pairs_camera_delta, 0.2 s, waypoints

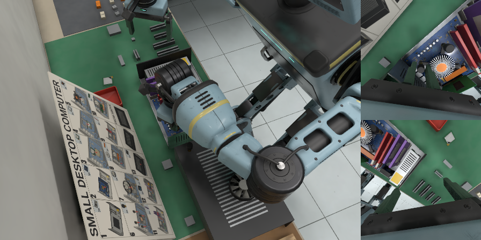R -92 -266 959, 2 52 86, -96 -21 16, 110. L -10 8 910, 2 52 86, 52 -74 43, 23. Base. Camera 1641, -2 -51 -86

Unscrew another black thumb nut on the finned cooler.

R: position x=+0 y=+0 z=+0 | L: position x=+0 y=+0 z=+0 rotation rx=-0.1 ry=-3.1 rz=-5.1 grip=-10
